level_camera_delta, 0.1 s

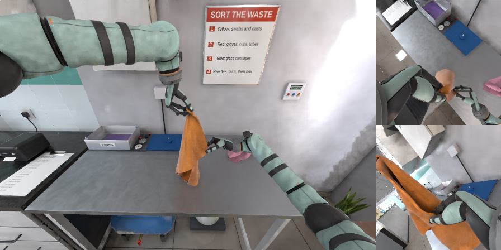R 78 352 406, -82 12 -56, -55 8 83, 0, tips 12 30 106, 18 43 106, 5 43 106. L -1 171 400, 72 68 14, 70 -72 -6, 1, tips 7 -27 106, 17 -40 105, 3 -42 107. Base. Head 1 27. Camera 597, 0 50 87, 100 0 0

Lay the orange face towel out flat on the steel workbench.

R502496499502500498499t502525491i498485493m499491495 L496499500500501500499t508474491i500512495m501510495 B500500500 E501500
